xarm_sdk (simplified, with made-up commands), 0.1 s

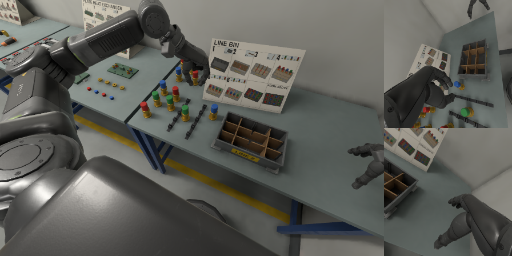R 419 -330 1028, 1 0 -100, 100 1 1, 96, tips 15 -12 123, 21 106 124, 4 106 125, -13 107 122, -28 104 102. L 434 223 1127, 1 0 -100, -64 77 0, 15, tips 15 -32 124, 24 -62 125, 6 -62 125, -10 -40 66, -21 -39 60. Base. Head 28 56. Camera 44 31 1475, 50 26 -83, 47 -88 0
right.set_servo_cartesian([419.3, -329.6, 1028.3, 179.7, -0.2, 90.4])
right.set_gripper_position(850)
right.move_thumb(15.0, -12.0, 123.1)
right.move_index(21.1, 105.7, 124.2)
right.move_middle(4.0, 106.2, 125.3)
right.move_ring(-12.5, 106.7, 121.6)
right.move_little(-28.2, 104.4, 102.2)
left.set_servo_cartesian([433.7, 222.9, 1126.8, -179.8, 0.4, -140.0])
left.set_gripper_position(137)
left.move_thumb(15.3, -31.6, 124.2)
left.move_index(24.0, -62.0, 125.1)
left.move_middle(6.1, -62.0, 125.4)
left.move_ring(-9.7, -40.3, 65.6)
left.move_little(-21.5, -38.9, 59.7)
base.move(0.0, 0.0, 0.0)
head.move(28.0, 56.0)

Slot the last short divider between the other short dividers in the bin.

right.set_servo_cartesian([424.6, -328.7, 1026.1, 179.9, -0.2, 90.4])
right.move_thumb(14.9, -11.9, 123.1)
left.set_servo_cartesian([439.7, 223.5, 1123.9, -179.9, 0.2, -140.0])
left.set_gripper_position(143)
left.move_thumb(15.4, -31.3, 124.2)
left.move_index(24.0, -62.5, 125.1)
left.move_ring(-9.8, -40.2, 65.0)
left.move_little(-21.5, -39.3, 59.4)
base.move(38.3, 7.7, -3.5)
